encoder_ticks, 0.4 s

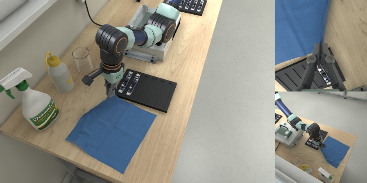R joints 41 39 83 -3 -113 8, 417 -381 78, 8 -13 -99, -77 -64 2, 1. Torso joints 288. Base. Camera 875 -313 703, -59 4 -81, 9 100 -1
2518,2494,2989,2014,759,2135,1,288,0,0,2048

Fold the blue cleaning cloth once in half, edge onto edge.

2455,2477,3036,1963,758,1989,0,288,0,0,2048
